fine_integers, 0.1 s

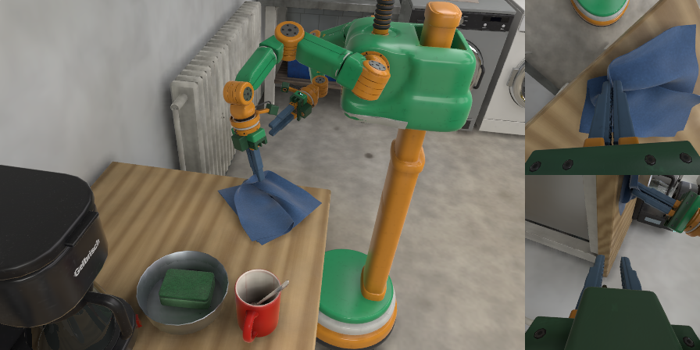R 313 71 907, 50 83 -26, -1 30 95, 22. L 311 287 892, -21 0 -98, -80 57 17, 2. Camera 145 1094 1516, 15 -78 -60, -98 -20 1
31268,7140,90668,4210,21591,15889,2187,31088,28714,89230,13689,-26174,-1472,190

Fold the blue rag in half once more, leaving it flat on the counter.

31262,7162,90664,4225,21582,15898,2187,30715,28481,89616,14330,-26093,-784,0
